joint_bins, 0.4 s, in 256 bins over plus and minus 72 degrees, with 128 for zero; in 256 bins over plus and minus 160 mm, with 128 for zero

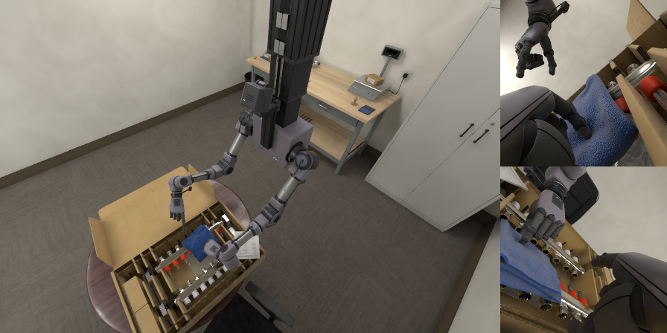R joints 34 -3 79 38 -79 -71, 656 -127 196, 36 11 -93, 30 93 22, 34, tips 19 40 123, 29 135 106, 5 44 74, -11 40 66, -27 38 60. L joints 34 1 55 63 -77 -91, 599 87 83, 17 -40 -90, -13 90 -43, 28, tips 15 -16 125, 23 -74 125, 5 -44 75, -11 -40 66, -27 -38 60. Torso joints 496. Base. Camera 717 580 1338, -43 -50 -75, -77 64 1

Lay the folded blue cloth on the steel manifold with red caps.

128 128 128 128 128 128 90 128 128 128 128 128 128 128 128 128 128 128 128 128 128 128 127 128 130 128 127 129 107 127 130 128 128 121 128 128 128 128 128 128 128 128 128 128 128 128 128 128
